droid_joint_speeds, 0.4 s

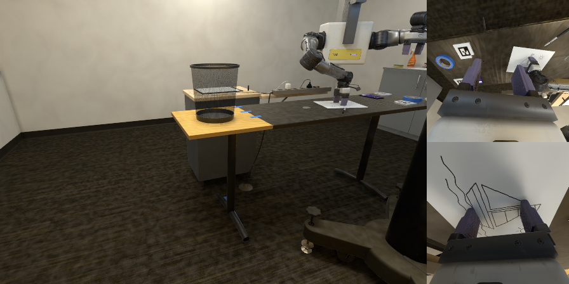R joints 75 14 -123 128 55 -72 22, 246 -30 753, 0 1 -100, 98 20 0, 80. L joints 110 60 -94 130 106 -94 78, 383 251 1077, 0 0 -100, 14 -99 0, 60. Torso joints 292. Base. Camera 1952 -685 1111, -92 -13 -37, -13 99 -1

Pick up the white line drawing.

[0.15, 0.44, -0.22, 0.18, -0.15, 0.18, -0.27, 0.15, 0.00, 0.00, 0.00, 0.00, 0.00, 0.00, 0.00, 0.36, -0.001, 0.000, 0.000, 0.000]
